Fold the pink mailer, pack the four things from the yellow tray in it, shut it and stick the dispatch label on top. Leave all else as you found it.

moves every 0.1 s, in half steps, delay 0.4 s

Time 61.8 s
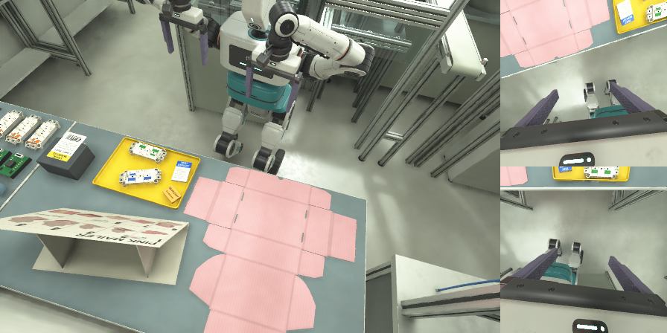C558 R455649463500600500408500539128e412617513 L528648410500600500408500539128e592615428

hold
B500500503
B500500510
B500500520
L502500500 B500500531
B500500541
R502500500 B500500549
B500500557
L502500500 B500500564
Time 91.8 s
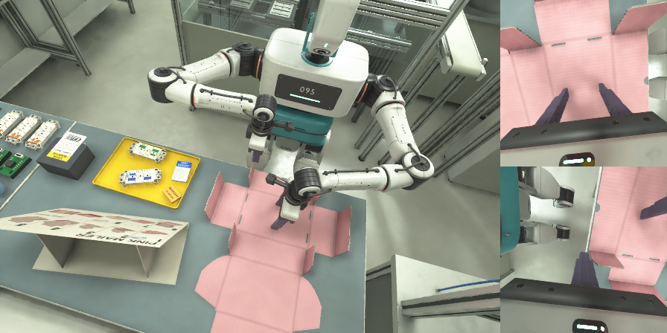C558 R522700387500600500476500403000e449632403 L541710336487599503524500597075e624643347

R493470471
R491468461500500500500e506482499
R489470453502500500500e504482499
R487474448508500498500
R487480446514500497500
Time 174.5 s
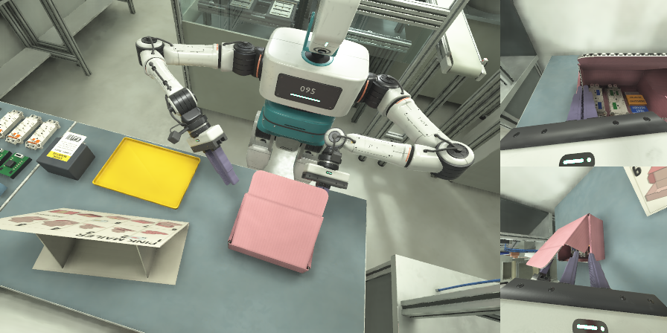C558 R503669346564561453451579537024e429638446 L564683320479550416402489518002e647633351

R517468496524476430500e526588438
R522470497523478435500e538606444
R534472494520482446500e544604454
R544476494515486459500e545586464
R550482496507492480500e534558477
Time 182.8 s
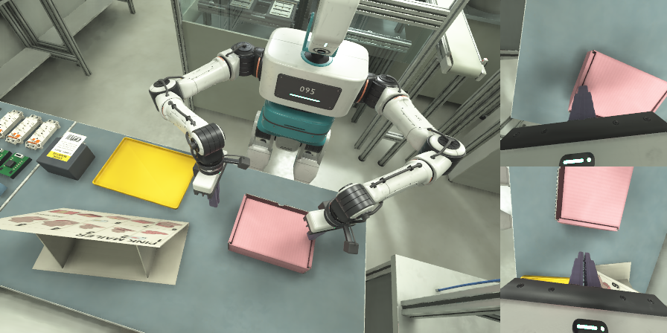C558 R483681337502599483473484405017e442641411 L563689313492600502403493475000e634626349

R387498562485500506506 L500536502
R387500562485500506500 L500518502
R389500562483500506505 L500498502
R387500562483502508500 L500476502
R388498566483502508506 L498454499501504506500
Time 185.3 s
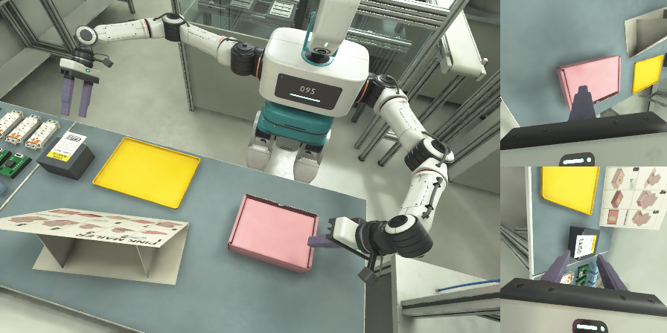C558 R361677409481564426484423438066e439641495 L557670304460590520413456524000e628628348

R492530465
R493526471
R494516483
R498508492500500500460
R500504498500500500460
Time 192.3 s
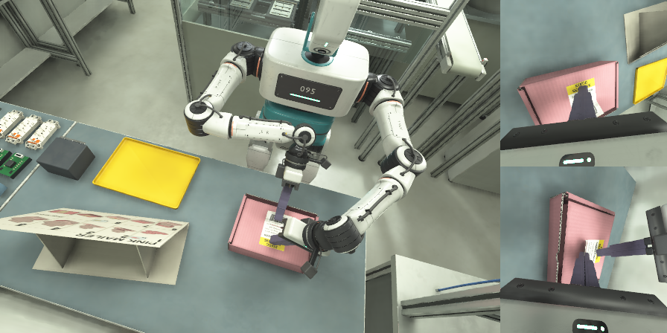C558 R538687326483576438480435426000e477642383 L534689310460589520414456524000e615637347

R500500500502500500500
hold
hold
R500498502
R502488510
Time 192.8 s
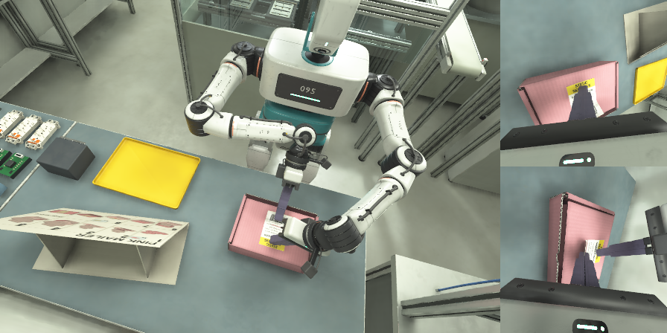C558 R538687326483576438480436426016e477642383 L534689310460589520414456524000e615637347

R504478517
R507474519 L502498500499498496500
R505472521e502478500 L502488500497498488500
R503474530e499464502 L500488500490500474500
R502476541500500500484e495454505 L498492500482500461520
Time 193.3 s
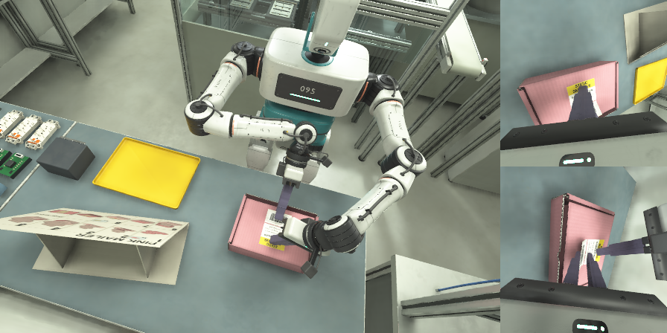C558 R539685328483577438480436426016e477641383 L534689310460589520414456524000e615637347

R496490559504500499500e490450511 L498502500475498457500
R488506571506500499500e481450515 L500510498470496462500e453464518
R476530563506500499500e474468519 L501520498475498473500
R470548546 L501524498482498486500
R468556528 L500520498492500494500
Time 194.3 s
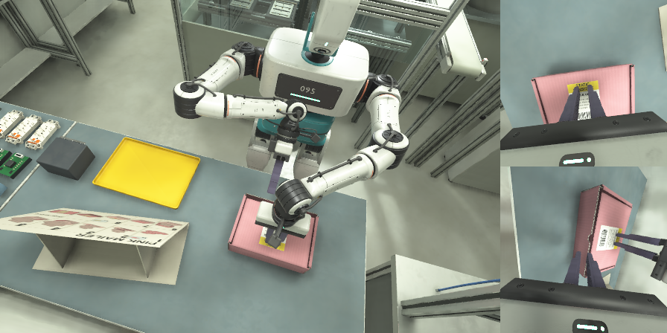C558 R532690350484579440479438424000e468631388 L534690309499600494404500527020e599626352

R496502484 L514514540
R496502483 L506522517
R496500484 L501516504
R496500484
hold
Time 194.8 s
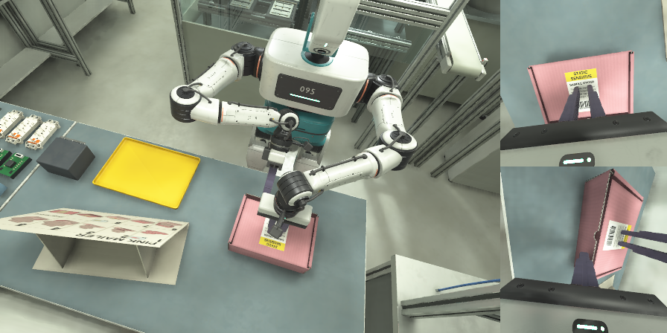C558 R530695346484579441479438424000e466635389 L536690318500600497404500526020e605625350

R497502495
R489500515 L501500506
R475496535 L503490514
R443484547e446484540 L508488535e523480501
R414472544500500500514 L513496552
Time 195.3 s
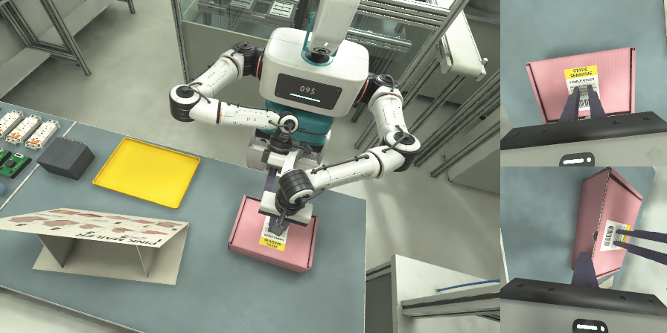C558 R529695344484579441479439424000e465635389 L537690318499600497403500526020e606626350

R407456531500500500512 L510514541
R415438512500502500536 L504524517
R434418489 L503518503
R452404472502500501540 L502512501
R460398464502500501540 L502498501504500499500
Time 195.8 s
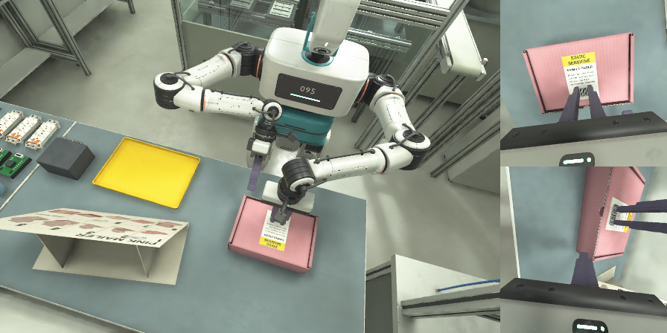C558 R513689354484579440479438424010e449631404 L539690327500600497404500526020e611623350

R465404467500500500529e496462526 L504478501502500500510
R479442480 L516442490
R492480494 L536416477500500500520
L559426465
L578448456502500500510
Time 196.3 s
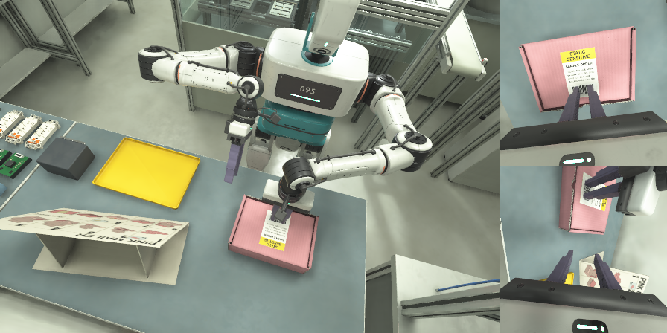C558 R499664348484579441479439424054e441622418 L539689327499600498404500526020e612623350

L587460450e559484504
L591464449500500500510e559484506
L591466451e553490506
L584470455e543494506
L551482471500500498500
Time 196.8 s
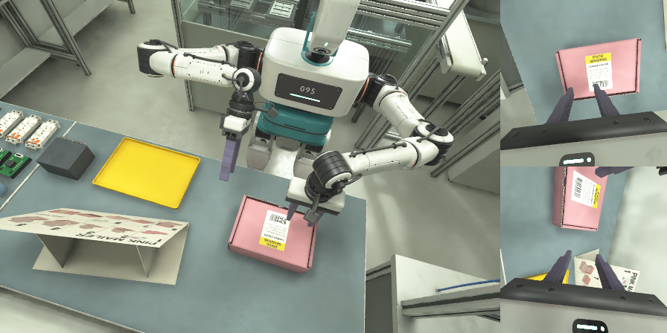C558 R498662347484579441479439424060e441621418 L556672318499600498404499526050e624616351

hold
L500500500
R500500500
hold
hold
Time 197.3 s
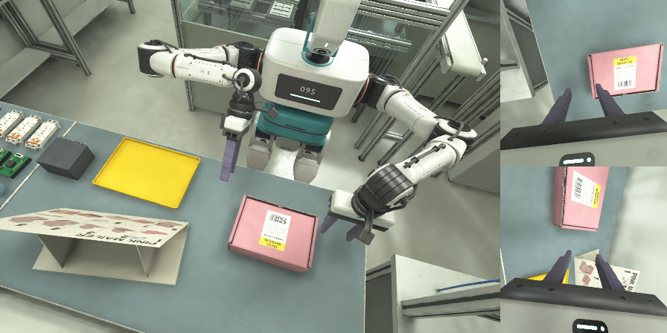C558 R498662347484579441479438424060e441621418 L573665309499600498404499527060e633615352

hold
hold
hold
hold
hold
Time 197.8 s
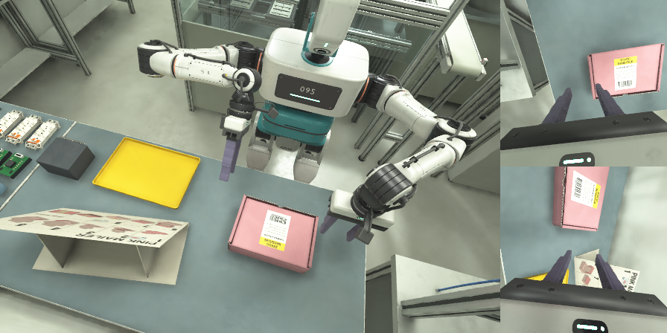C558 R498662347484579441479438424060e441621418 L573665309500600498404500526060e633615352

hold
hold
hold
hold
hold
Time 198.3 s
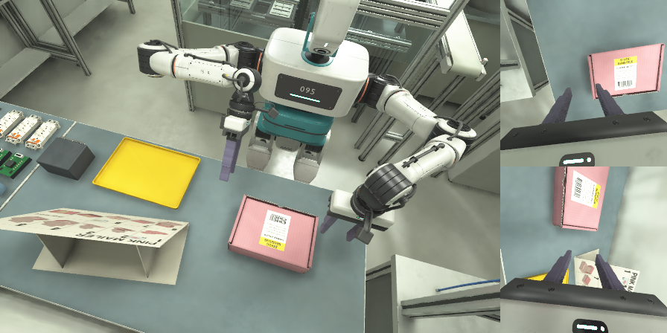C558 R498662347484579441479438424060e441621418 L573665309500600498404500526060e633615352

done
